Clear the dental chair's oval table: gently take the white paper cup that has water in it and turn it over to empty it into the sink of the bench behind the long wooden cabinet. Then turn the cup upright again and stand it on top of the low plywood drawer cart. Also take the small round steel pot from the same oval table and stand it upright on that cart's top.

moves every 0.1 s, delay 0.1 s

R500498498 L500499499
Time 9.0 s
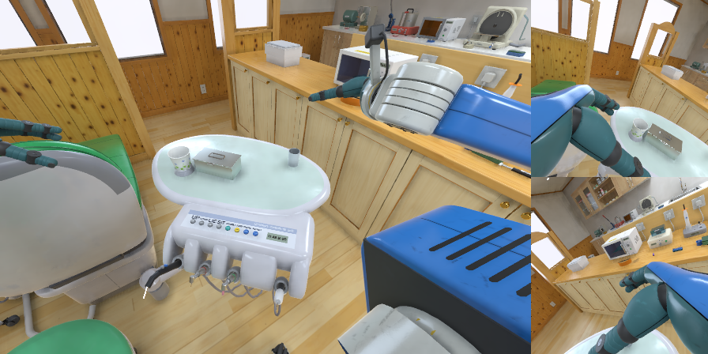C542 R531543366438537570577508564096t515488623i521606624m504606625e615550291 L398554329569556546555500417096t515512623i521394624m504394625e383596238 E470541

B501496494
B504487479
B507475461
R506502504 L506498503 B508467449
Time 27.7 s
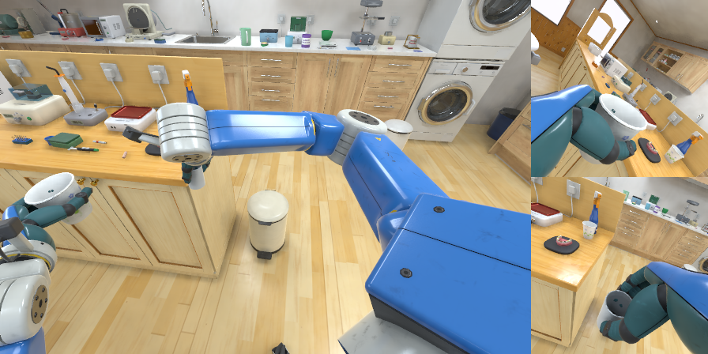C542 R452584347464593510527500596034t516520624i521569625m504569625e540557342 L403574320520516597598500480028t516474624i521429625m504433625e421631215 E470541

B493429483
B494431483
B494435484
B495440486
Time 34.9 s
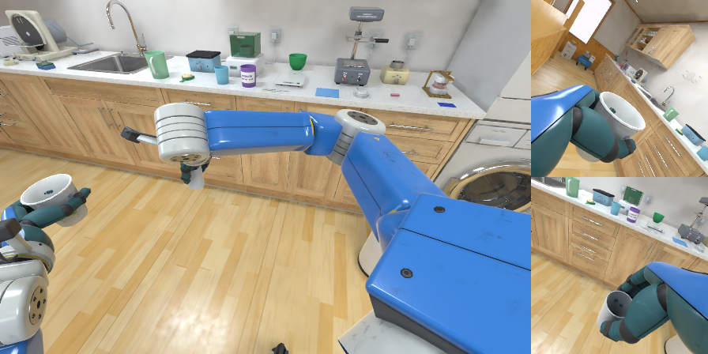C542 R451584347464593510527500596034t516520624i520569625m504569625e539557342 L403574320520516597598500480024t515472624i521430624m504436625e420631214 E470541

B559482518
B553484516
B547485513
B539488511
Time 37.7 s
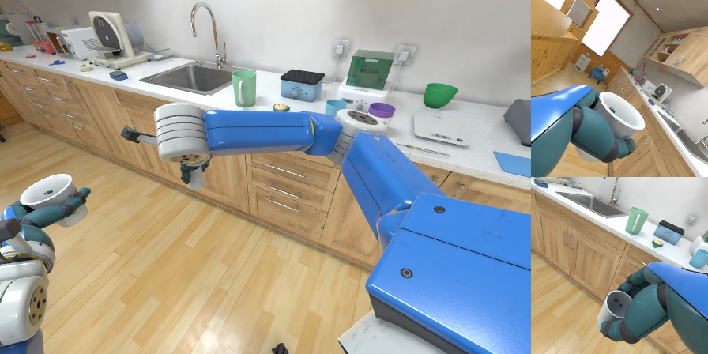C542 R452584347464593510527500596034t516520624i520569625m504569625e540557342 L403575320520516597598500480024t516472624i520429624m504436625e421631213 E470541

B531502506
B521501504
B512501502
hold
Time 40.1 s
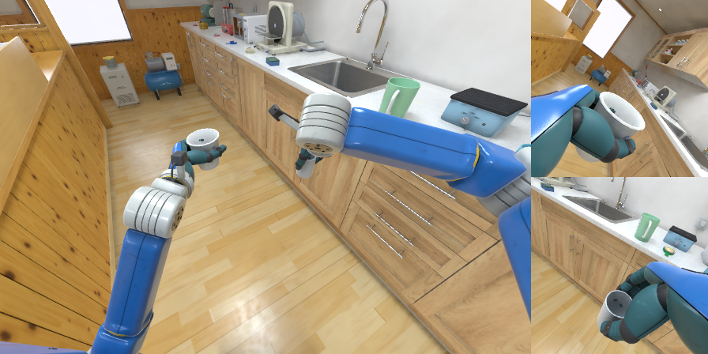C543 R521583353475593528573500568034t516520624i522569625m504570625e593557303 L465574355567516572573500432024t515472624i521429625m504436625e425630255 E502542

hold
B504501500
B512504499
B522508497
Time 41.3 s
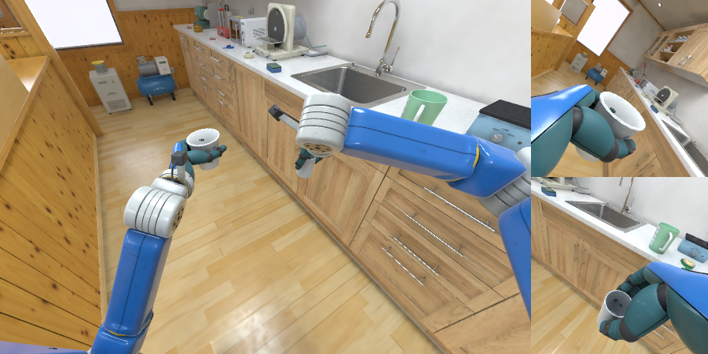C543 R521583353475593528573500568034t516520625i521569626m504570625e593557303 L465574355567516572573500432024t515472624i521430625m504436625e425630256 E502542

B565524493
B563523493
B558521494
B551519494
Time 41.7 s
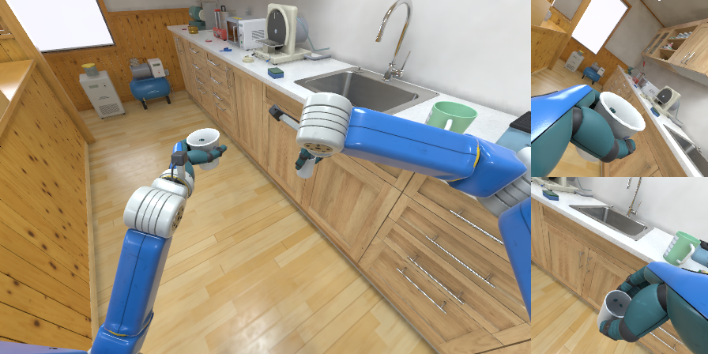C543 R521584353475593528573500568034t516520625i521569626m504570625e594557303 L465574355567516572573500432024t515472624i521430625m504436625e425630255 E502542

B544516495
B535513496
B525509498
Lt502496499i499502500 B514506499
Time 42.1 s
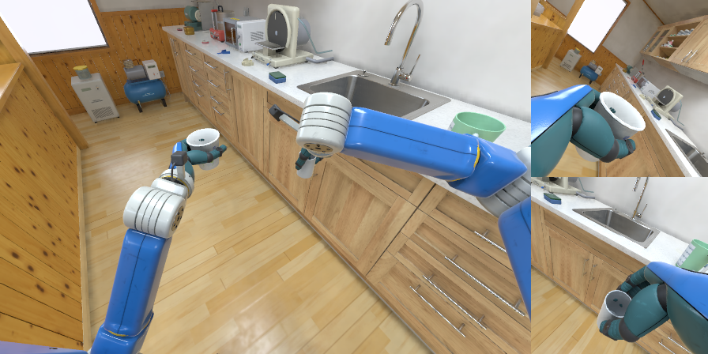C543 R521584353475593527573500568034t516520625i521569626m504570625e594557303 L466574355568516572573499432024t515472624i521430625m504436625e425630255 E502542

B507503498
B505504494
B508509489
B514515481
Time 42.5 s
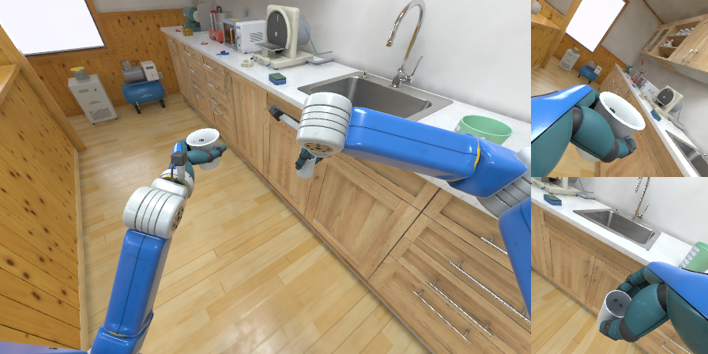C543 R521583353475593528573500568034t516520625i521569626m504570625e594557303 L465574355568516572573500432024t516472624i520429625m504436625e425630256 E502542

B520521474
B526526467
Rt500511498 B532530461
B537534454
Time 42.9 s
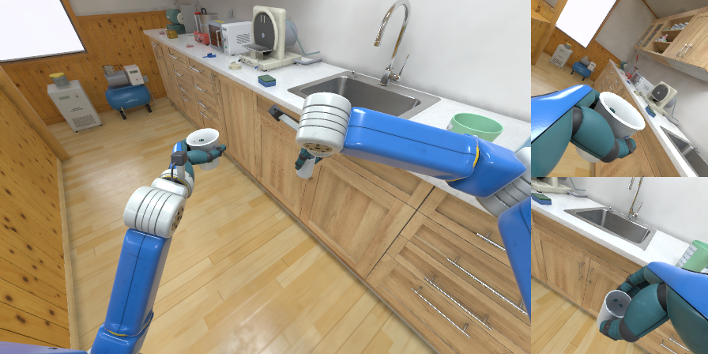C543 R520584353474593528573500568034t516520625i521569626m504570625e592557303 L465574355567516572573500432024t516472624i520429625m504436625e424630256 E502542

B540538450
B544542445
B549544440
Lt500497500 B552546437
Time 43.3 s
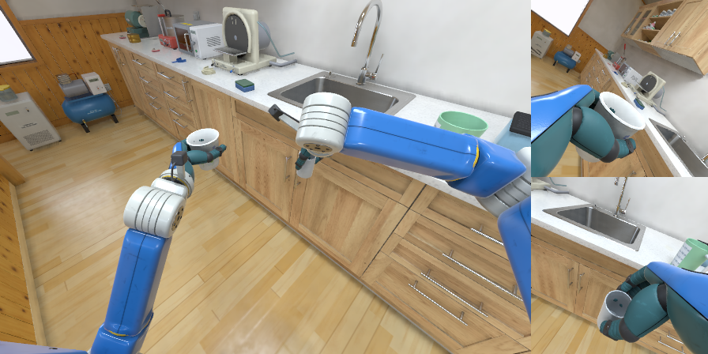C543 R521583353474593528573500568034t516520625i521569626m504570625e592557304 L465574355567516572573500432024t516472624i520429625m504436625e423630260 E502542

B554549435
B554550433
B555551432
B556551432
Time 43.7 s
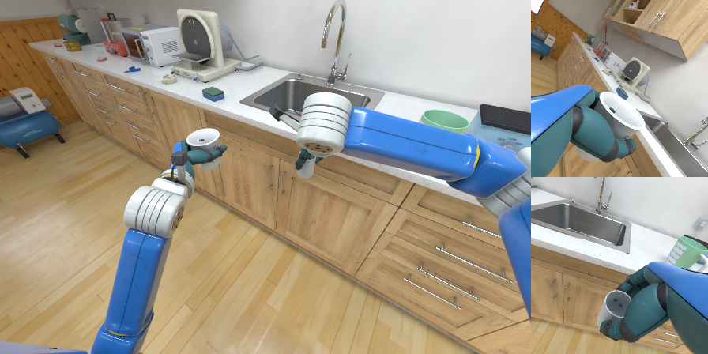C543 R521584353475593528573500568034t516520625i521569626m504570625e593557303 L465574355567516572573500432025t515472624i520429625m504436625e425630256 E502542

B556550433
B555549433
B552547436
B550546438
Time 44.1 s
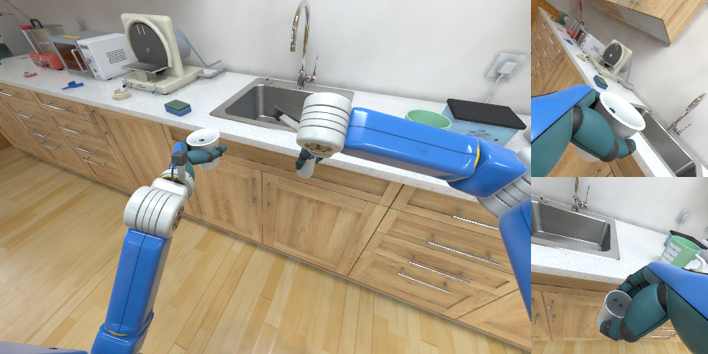C543 R521584353475593528573500568034t516520625i521569626m504570625e594557303 L466574355567516572573500432025t515472624i520429625m504436625e426630255 E502542

B547544442
B543540447
B540537451
B534532457
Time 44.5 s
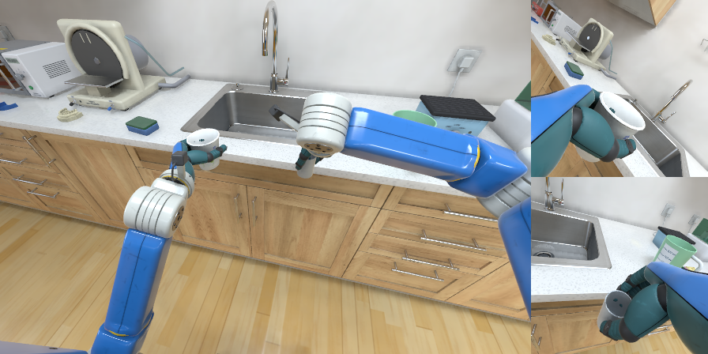C543 R521583353475593528573500568034t516520625i521569626m504570625e594557303 L466574355567516572573500432025t515472624i520429625m504436625e426630256 E502542

B529528463
B524523470
B519518477
Lt500496499 B512512484
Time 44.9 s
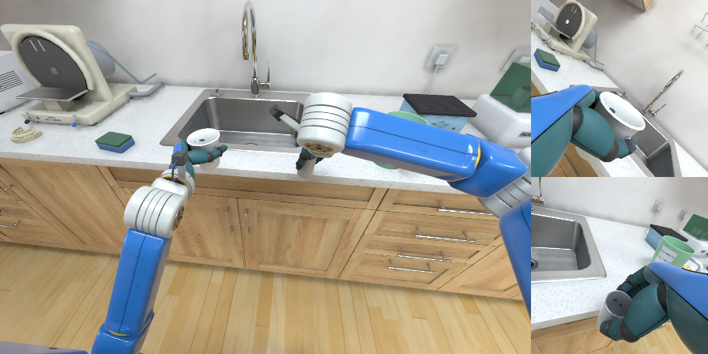C543 R521583353475593528573500568034t516520625i521569626m504570625e595557303 L466574355568516572573500432025t515472624i520429625m504436625e426630255 E502542

B506507491
hold
hold
hold
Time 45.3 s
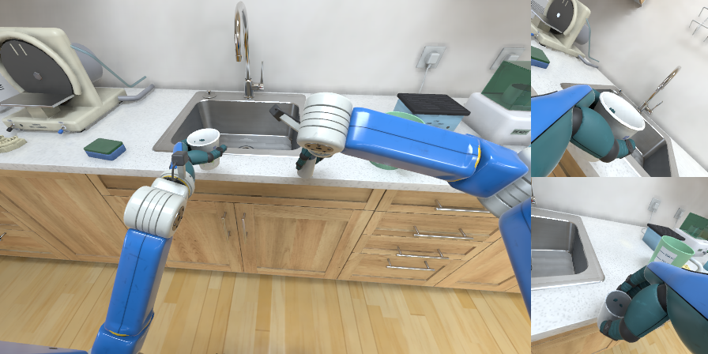C543 R521583353475593528573500568034t516520625i521569626m504570625e594557303 L466574355568516572573500432024t515472624i520429625m504436625e426630255 E502542

hold
hold
hold
hold
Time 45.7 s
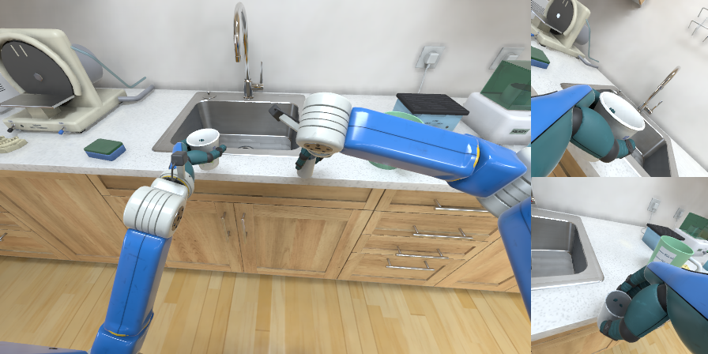C543 R521584353475593528574500568034t516520625i521569626m504570625e593557303 L465574355567516572573500432024t515472624i520429625m504436625e425630255 E502542

hold
L498498513501499502500
L496498528501497504500
L494498544502495506500
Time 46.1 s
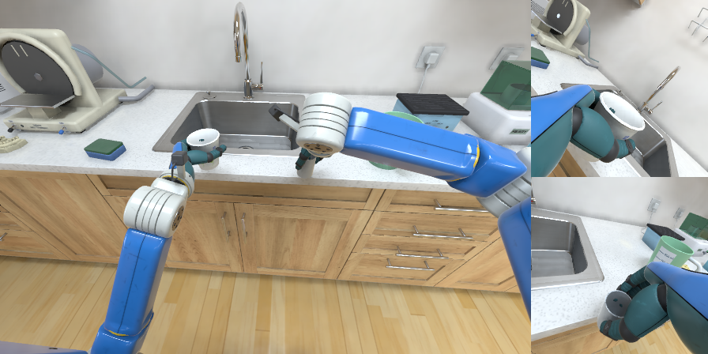C543 R521583353475593528573500568034t516520625i521569626m504570625e593557303 L465574357567516572573500432024t515472624i520429625m504436625e425630256 E502542

L493498551502494507500e501486535
L493498555502494508500e500483538
L492497556502494509500e501481538
L492497556502494509500e504480536
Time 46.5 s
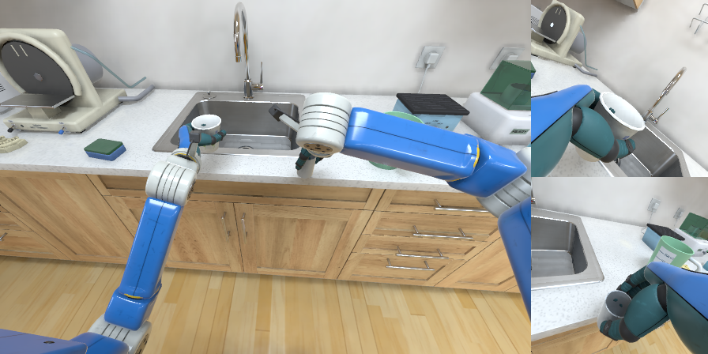C543 R521584353475593528573500568034t516520625i521569626m504570625e593557303 L462574375561520577577509437024t515472624i520429625m504436625e425625269 E502542

Rm500497500 L492497557503494510500e505478536
L492497556503495512500e502476535
L492497554503496515500e499473535
L493496547503498518500
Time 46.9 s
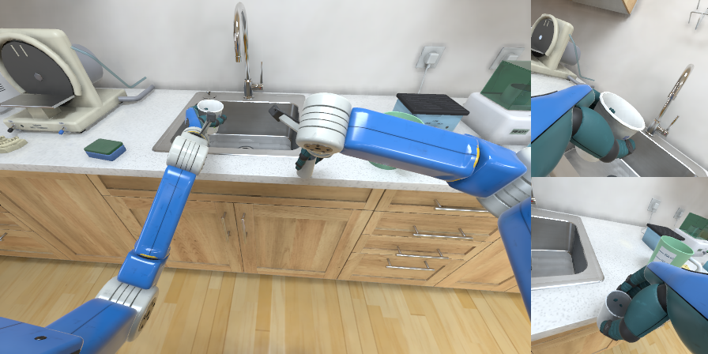C543 R521584353475593528573500568034t516520625i521570626m504570626e593557303 L459574398552525582579521443024t515472624i520429625m504436625e427617282 E502542

L494496539503500521500
L496496531502501522500
L496496526502501522500
L497497523501502521500t501495499i501504500m500501500
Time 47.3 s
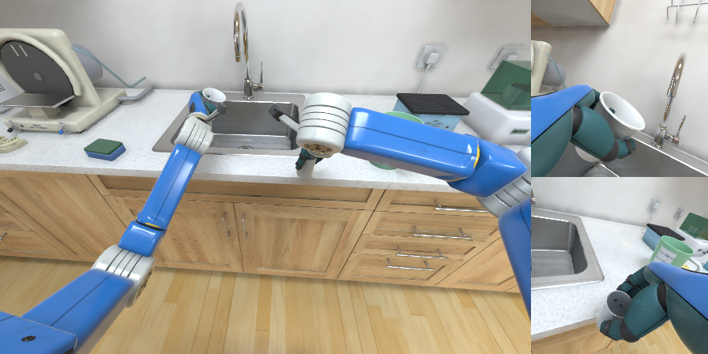C543 R521584353475593528573500568034t516520625i521570626m504570626e593557303 L456573414544535583572542445024t515472624i520429625m504436625e424607293 E502542

L497497523501503521500
L498496521501503521500
L498497519502502521500
L499497514502502521500e491479512
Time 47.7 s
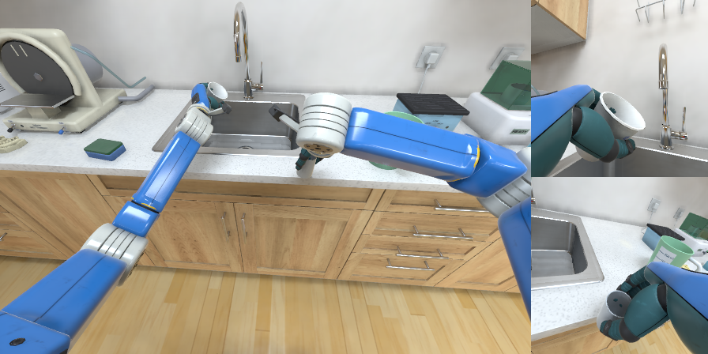C543 R521584353475593528573500568034t516520625i521570626m504570626e593557303 L455573424535545582555561443023t515472624i521429625m504437625e420598299 E502542

L500497509502502521500
L500496504501503521500
L501497501501503521500
L501498499501502522500
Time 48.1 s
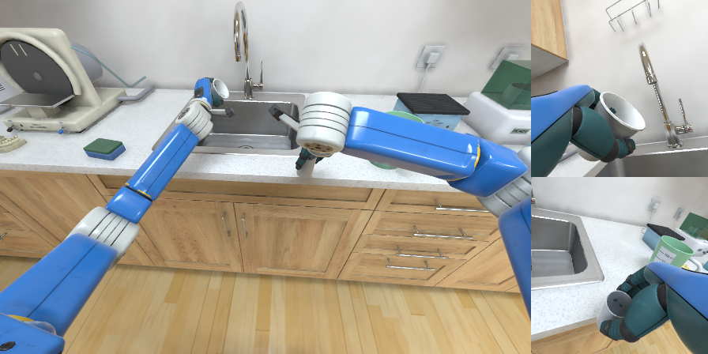C543 R521583353475593528573500568034t516520625i521570626m504570626e593557303 L454573428522552582532576443023t515472624i521430625m504437625e415590303 E502542

L502498498502502521500
L502497498501503521500
L502498498501503521500
L502497498501503521500
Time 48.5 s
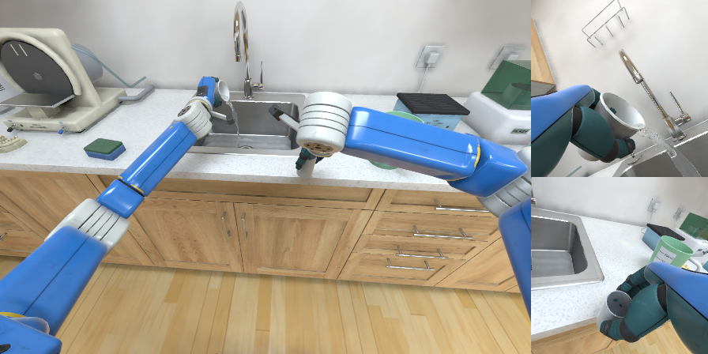C543 R521583353475593528573500568034t516520625i521570626m504570626e593557303 L454573428511555583510582444023t515472624i521430625m504437625e413587303 E502542

L502498499502502521500
L501498499501502521500e492482504
L502499499501502521500
L501498498501503521500
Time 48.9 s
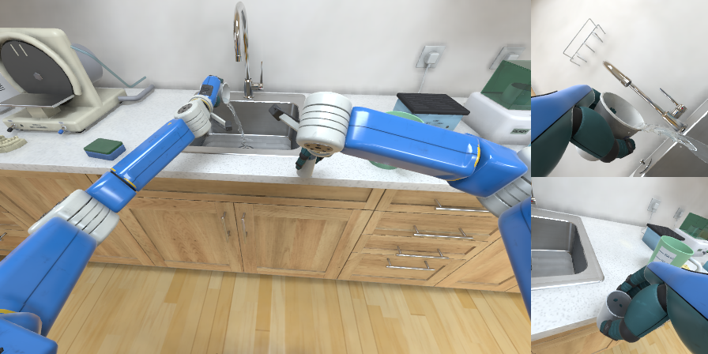C543 R521583353475593528574500568034t516520625i521570626m504570626e593557303 L455573429498555584485583445023t515471624i522430625m504437625e409581304 E502542

L502499498501503521500
L501499498501503521500
L502499499501503521500
L501499499501502521500
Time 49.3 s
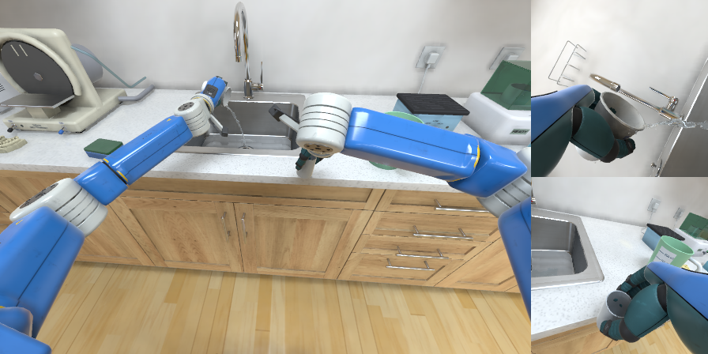C543 R521583353475593528573500568034t516520625i521570626m504570626e594557303 L455573428486551585461576447023t515471624i522430625m504437625e406575305 E502542

L502498499502502521500
L501499498502502521500e497483503
L502499498501503521500
L501500498501502521500
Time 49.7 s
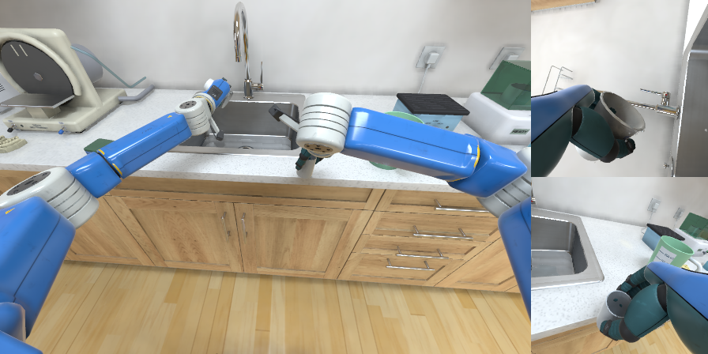C543 R521583353475593528573500568034t516520625i521570626m504570626e593557303 L455573428475544586440563450023t515471624i522430625m504437625e405569306 E502542

L502500499501503521500
L501500499501502521500
L500499499501502521500
L501499498501502519500
